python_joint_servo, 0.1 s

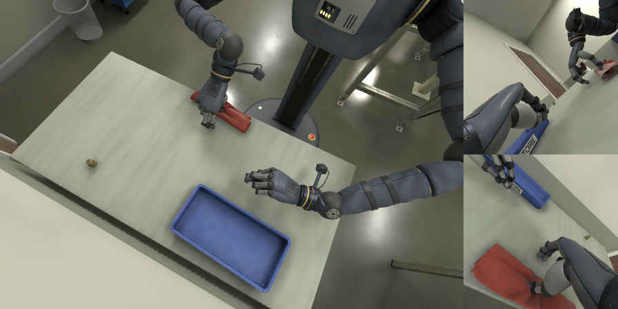R joints 30 48 -46 131 25 -86 56, 452 -175 898, 1 1 -100, 100 7 1, 50, tips 15 13 125, 24 78 126, 6 78 125, -10 40 66, -21 39 60. L joints 69 39 -103 78 -150 -43 -147, 577 27 931, 30 -77 -56, -4 57 -82, 0, tips 15 -43 125, 24 -50 125, 6 -49 125, -10 -41 62, -22 -40 56. Torso joints 707. Camera 756 48 1536, -33 -16 -93, -54 84 5
right.servo_j([0.518, 0.831, -0.811, 2.291, 0.438, -1.501, 0.974])
right.gripper.move(0.050)
right.move_thumb(0.015, 0.013, 0.125)
right.move_index(0.024, 0.078, 0.126)
right.move_middle(0.006, 0.078, 0.125)
right.move_ring(-0.010, 0.040, 0.066)
right.move_little(-0.021, 0.039, 0.060)
left.servo_j([1.210, 0.674, -1.799, 1.360, -2.622, -0.745, -2.563])
left.gripper.move(0.000)
left.move_thumb(0.015, -0.043, 0.125)
left.move_index(0.024, -0.050, 0.125)
left.move_middle(0.006, -0.049, 0.125)
left.move_ring(-0.010, -0.041, 0.062)
left.move_little(-0.022, -0.040, 0.056)
torso.move(0.707)

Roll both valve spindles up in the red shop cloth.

right.servo_j([0.529, 0.820, -0.811, 2.258, 0.439, -1.484, 0.959])
right.gripper.move(0.051)
right.move_thumb(0.016, 0.012, 0.125)
right.move_index(0.024, 0.077, 0.125)
left.servo_j([1.211, 0.672, -1.800, 1.354, -2.622, -0.748, -2.559])
left.move_thumb(0.015, -0.049, 0.123)
left.move_index(0.023, -0.047, 0.124)
left.move_middle(0.006, -0.048, 0.124)
left.move_ring(-0.010, -0.041, 0.061)
left.move_little(-0.021, -0.040, 0.056)
